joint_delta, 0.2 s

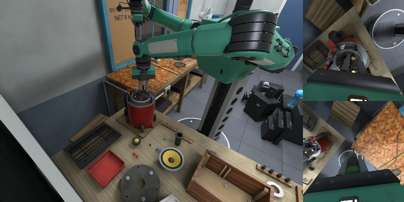R joints 115 57 -89 110 111 -106 -109, 499 -296 401, 0 0 -100, -26 -97 0, 29. L joints 109 10 -112 89 -70 73 141, 583 -29 215, 0 0 -100, -94 34 0, 20. Torso joints 607. Base. Camera 837 516 602, -39 -69 -61, -88 46 4

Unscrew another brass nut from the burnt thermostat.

R500500500500500500500471 L503499502499501503499504 B500500500
